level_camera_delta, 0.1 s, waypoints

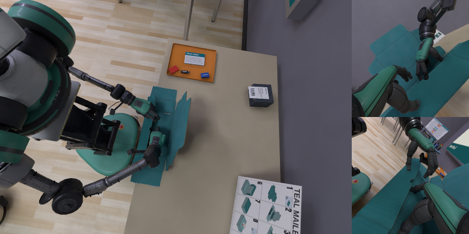R -61 963 194, 3 100 5, 10 -5 99, 96, tips 14 -16 120, 24 104 125, 7 106 125, -10 40 66, -21 39 60. L -84 919 307, 47 85 -25, -76 53 38, 59, tips 15 -11 124, 23 -85 125, 6 -85 125, -10 -40 66, -21 -39 60. Base. Camera 1756, 5 94 33, 100 -5 0

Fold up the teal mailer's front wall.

R496513496495498503496t500500500i500502499m504491502r500500500l501500500 L503499497499501498489t500489500i500500500m500500500r500500500l500500500 B501500500
